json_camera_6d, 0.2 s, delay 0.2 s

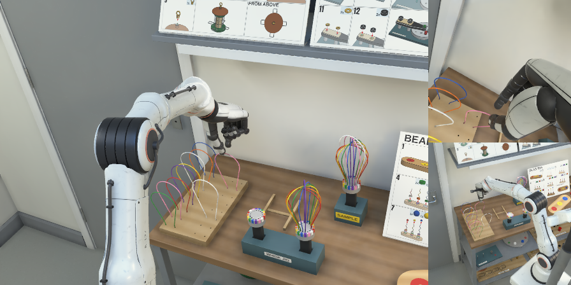R 33 9 1571, 14 80 58, 55 -55 63, 2, tips 21 49 176, 22 84 178, 9 62 106, -14 57 94, -30 55 84. Base. Camera 1098, -14 -81 -57
{"arm": {"position": [0.033, 0.009, 1.571], "rotation": [-0.826, -0.231, 0.514, 0.546, -0.553, 0.630], "gripper": 0.002, "thumb": [0.021, 0.049, 0.176], "index": [0.022, 0.084, 0.178], "middle": [0.009, 0.062, 0.106], "ring": [-0.014, 0.057, 0.094], "little": [-0.030, 0.055, 0.084]}, "base": [0.000, 0.000, 0.000]}

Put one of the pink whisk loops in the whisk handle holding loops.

{"arm": {"position": [0.033, 0.022, 1.576], "rotation": [-0.826, -0.231, 0.514, 0.546, -0.552, 0.630], "gripper": 0.002, "thumb": [0.022, 0.049, 0.176], "index": [0.022, 0.084, 0.178], "middle": [0.009, 0.062, 0.105], "ring": [-0.014, 0.057, 0.093], "little": [-0.030, 0.056, 0.084]}, "base": [0.000, 0.000, 0.000]}
